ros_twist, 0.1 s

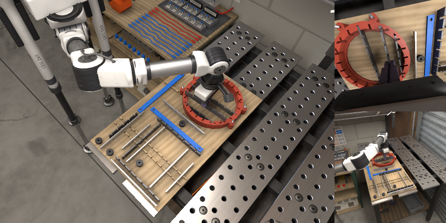R 754 251 73, 0 -1 -100, 22 -98 1, 3. Base. Camera 1077 -176 859, -41 32 -85, 60 80 1

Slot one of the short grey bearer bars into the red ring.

twist: {linear: {x: 0.001, y: 0.000, z: -0.022}, angular: {x: 0.00, y: 0.00, z: 0.00}}
gripper: {position: 0.000}
cmd_vel: {linear: {x: 0.000, y: 0.000}, angular: {z: 0.00}}
